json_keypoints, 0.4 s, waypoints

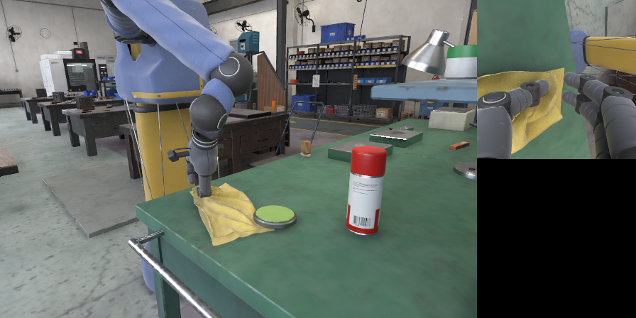R 771 -397 889, -55 23 -80, -74 31 60, 19, tips 0 -22 176, 15 19 178, -15 19 178. Camera 1411 -822 1175, -72 64 -28, 67 74 -3
{"arm": {"points": [837.0, -424.4, 984.9, 784.8, -402.8, 877.3, 756.4, -390.9, 900.4], "thumb": [0.0, -21.8, 176.3], "index": [15.2, 19.3, 177.7], "middle": [-15.2, 19.2, 177.8]}}

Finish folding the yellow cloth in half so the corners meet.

{"arm": {"points": [839.9, -425.8, 994.0, 788.4, -404.5, 885.8, 758.4, -392.0, 910.1], "thumb": [0.0, -23.1, 176.3], "index": [15.2, 21.2, 177.8], "middle": [-15.2, 20.9, 177.9]}}
